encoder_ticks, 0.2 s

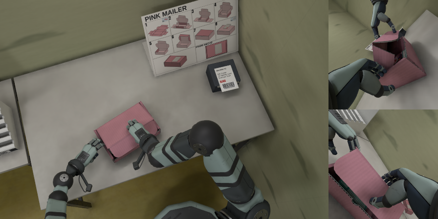R joints 135 4 29 121 38 31 18, 527 -126 935, 24 -2 -97, 97 -8 24, 57, tips 13 8 105, 17 79 107, 3 76 105, -10 75 102. L joints 94 24 43 70 -23 -26 -82, 591 19 869, 14 -45 -88, -25 84 -47, 36, tips 13 -15 104, 18 -64 106, 3 -64 105, -11 -64 102. Torso joints 709. Base. Camera 218 -1 2143, 24 -22 -95, -66 -75 0
3589,2094,2377,3422,2483,2397,2252,57,13,8,105,17,79,107,3,76,105,-10,75,102,3114,2319,2536,2848,1783,1755,1110,36,13,-15,104,18,-64,106,3,-64,105,-11,-64,102,709,0,0,2048

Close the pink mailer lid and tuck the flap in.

3570,2091,2368,3411,2477,2418,2250,42,13,14,105,17,78,107,3,74,105,-10,74,102,3104,2306,2529,2835,1798,1755,1110,21,13,-16,104,17,-51,103,3,-64,105,-11,-64,102,708,0,0,2048
